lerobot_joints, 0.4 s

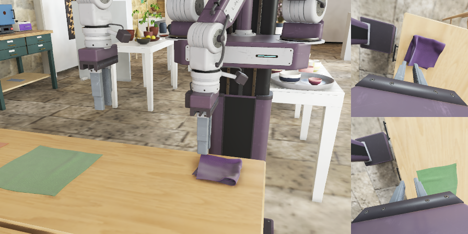R joints 16 43 93 0 44 73, 465 -305 132, 0 0 -100, 100 1 0, 30. L joints -29 62 76 0 42 -61, 465 -39 42, 0 0 -100, 100 0 0, 23. Torso joints 778. Camera 1159 91 376, -90 -26 -34, -28 96 -1
{"right_j1.pos": 16.2, "right_j2.pos": 43.0, "right_j3.pos": 92.8, "right_j4.pos": -0.1, "right_j5.pos": 43.9, "right_j6.pos": 73.4, "right_grip.pos": 28, "left_j1.pos": -29.2, "left_j2.pos": 62.2, "left_j3.pos": 75.8, "left_j4.pos": -0.2, "left_j5.pos": 41.8, "left_j6.pos": -60.9, "left_grip.pos": 21, "t1.pos": 778.3}

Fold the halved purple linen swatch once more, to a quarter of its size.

{"right_j1.pos": 16.2, "right_j2.pos": 43.0, "right_j3.pos": 92.9, "right_j4.pos": -0.1, "right_j5.pos": 43.9, "right_j6.pos": 73.4, "right_grip.pos": 28, "left_j1.pos": -29.2, "left_j2.pos": 65.3, "left_j3.pos": 74.7, "left_j4.pos": -0.2, "left_j5.pos": 39.8, "left_j6.pos": -60.8, "left_grip.pos": 21, "t1.pos": 778.3}
